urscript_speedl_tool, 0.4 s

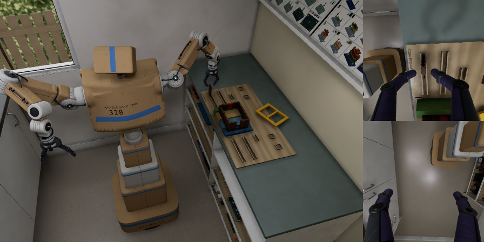R -621 1121 816, 0 100 0, 96 0 27, 126, tips 0 -74 146, 0 74 147. L 206 1275 1580, -1 100 0, 97 0 25, 30, tips 0 24 146, 0 -23 146. Base. Camera 1390, 0 72 69, 100 1 0

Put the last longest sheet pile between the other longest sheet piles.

speedl(in_tool([0.000, 0.000, 0.000, 0.00, 0.00, 0.00]), a=5) # right
rq_move(0) # right
set_thumb([0.000, 0.000, 0.000]) # right
set_index([0.000, 0.000, 0.000]) # right
speedl(in_tool([0.001, 0.000, 0.031, 0.00, 0.00, 0.00]), a=5) # left
rq_move(194) # left
set_thumb([0.000, 0.000, 0.000]) # left
set_index([0.000, 0.000, 0.000]) # left
set_base([0.000, 0.000, 0.000])
